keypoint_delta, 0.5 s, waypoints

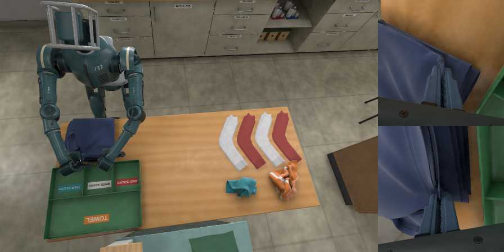R -532 1266 312, -6 85 52, 11 53 -84, 4. L -379 1266 340, -19 82 54, 10 56 -82, 4. Base. Camera 1323, 7 92 38, 100 -8 0

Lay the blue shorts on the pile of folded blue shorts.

R500497500498492514501509486 L499498499501510487498492514 B500500500
